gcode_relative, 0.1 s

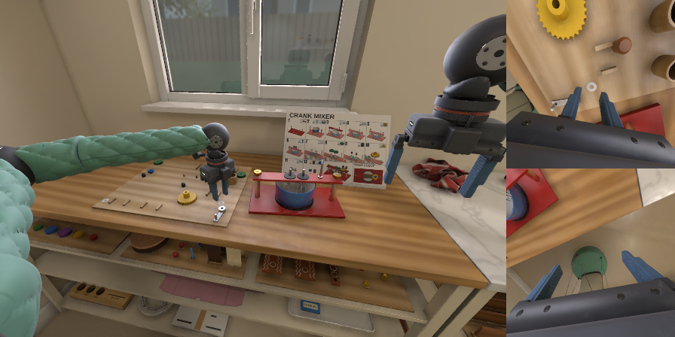R 556 -147 261, 0 0 -100, 0 -100 0, 110. L 636 355 50, 0 0 -100, 94 -35 0, 34. Base. Camera 145 35 462, 82 33 -48, 37 -93 0

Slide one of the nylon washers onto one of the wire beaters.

T2 G91 G1 X1.0 Y-0.1 Z-6.1
